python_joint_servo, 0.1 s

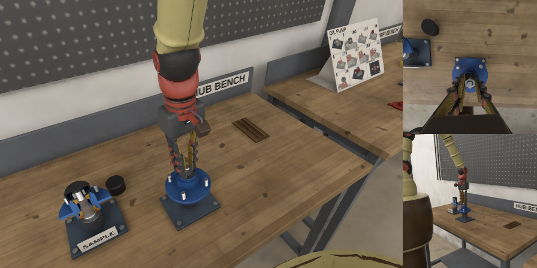R joints -8 13 42 100 0 25 -11, 508 66 159, 1 0 -100, 32 -95 0, 23. Torso joints 409. Base. Camera 86 150 595, 75 -23 -62, -31 -95 -2
arm.servo_j([-0.134, 0.225, 0.728, 1.739, 0.005, 0.436, -0.193])
arm.gripper.move(0.023)
torso.move(0.409)
base.move(0.000, 0.000, 0.000)

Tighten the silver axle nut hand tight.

arm.servo_j([-0.137, 0.225, 0.728, 1.743, 0.002, 0.442, 0.317])
arm.gripper.move(0.018)
